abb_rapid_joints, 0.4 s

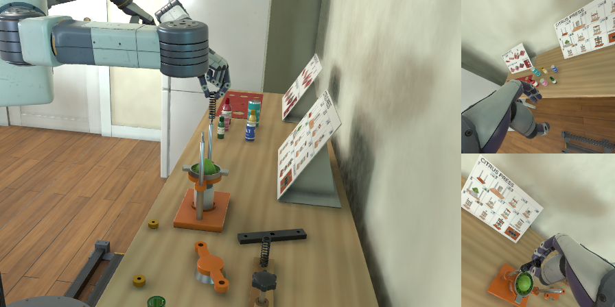R joints 92 42 -86 120 57 -105 103, 523 -173 328, 3 -1 -100, 85 -53 3, 11, tips 16 33 124, 23 59 125, 6 59 125, -10 43 56, -22 42 51. L joints 102 81 -84 127 75 -78 47, 471 328 383, 1 0 -100, -100 0 -1, 52, tips 15 -13 124, 24 -80 125, 7 -80 125, -10 -40 66, -21 -39 60. Torso joints 763. Base. Camera 35 -1243 636, 43 82 -38, 90 -44 7
T_ROB_R: MoveAbsJ [92.3,41.8,-85.8,119.7,56.8,-105.3,103.3], vmax, fine, tool0;
T_ROB_R: g_MoveTo 10.8;
T_ROB_R: Set_thumb [15.5,32.9,124.0];
T_ROB_R: Set_index [23.3,58.5,125.1];
T_ROB_R: Set_middle [5.6,58.8,125.0];
T_ROB_R: Set_ring [-10.4,43.0,56.2];
T_ROB_R: Set_little [-22.0,41.8,50.6];
T_ROB_L: MoveAbsJ [101.9,81.0,-83.7,126.8,75.3,-77.6,47.0], vmax, fine, tool0;
T_ROB_L: g_MoveTo 52.3;
T_ROB_L: Set_thumb [14.7,-12.8,124.4];
T_ROB_L: Set_index [23.8,-80.0,125.4];
T_ROB_L: Set_middle [6.6,-80.1,125.3];
T_ROB_L: Set_ring [-9.7,-40.2,65.7];
T_ROB_L: Set_little [-21.0,-38.7,59.9];
Set_torso [762.7];
Set_base [0.0,0.0,0.0];

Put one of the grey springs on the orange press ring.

T_ROB_R: MoveAbsJ [91.6,41.8,-86.5,119.8,55.9,-104.7,103.8], vmax, fine, tool0;
T_ROB_R: g_MoveTo 0.0;
T_ROB_R: Set_thumb [15.5,52.9,117.0];
T_ROB_R: Set_index [21.3,47.3,121.0];
T_ROB_R: Set_middle [5.7,46.8,120.0];
T_ROB_R: Set_ring [-10.7,42.4,55.9];
T_ROB_R: Set_little [-21.5,41.4,51.2];
T_ROB_L: MoveAbsJ [101.7,81.1,-83.9,127.0,75.0,-77.2,47.1], vmax, fine, tool0;
T_ROB_L: g_MoveTo 52.5;
T_ROB_L: Set_thumb [14.7,-12.9,124.4];
T_ROB_L: Set_index [24.3,-79.9,125.4];
T_ROB_L: Set_middle [6.5,-80.2,125.2];
T_ROB_L: Set_ring [-9.8,-40.1,65.5];
T_ROB_L: Set_little [-20.7,-38.6,60.0];
Set_torso [764.8];
Set_base [0.0,0.1,0.0];
